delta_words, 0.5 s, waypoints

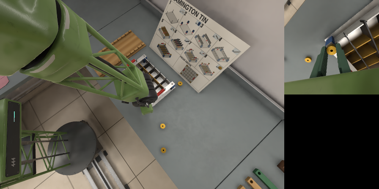R -30 641 146, 0 100 0, -27 0 96, 23. Base. Camera 1556, -7 95 31, 100 7 0

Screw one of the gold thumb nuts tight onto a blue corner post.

R up 2 cw 48 close 9 B500500500
